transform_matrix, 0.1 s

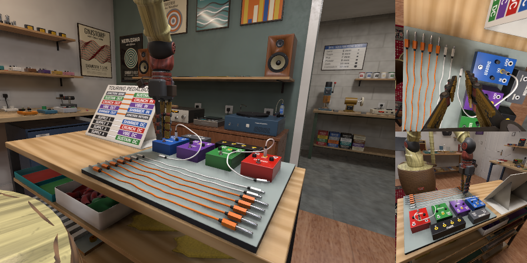R 606 275 104, 0 -1 -100, 96 28 0, 23. Camera 120 -207 253, 81 55 -20, 57 -82 4
matrix: -0.277 0.961 0.003 0.606 0.961 0.277 -0.006 0.275 -0.006 0.001 -1.000 0.104; gripper: 0.023

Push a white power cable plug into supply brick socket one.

matrix: -0.243 0.970 -0.001 0.606 0.970 0.243 0.001 0.271 0.002 -0.001 -1.000 0.095
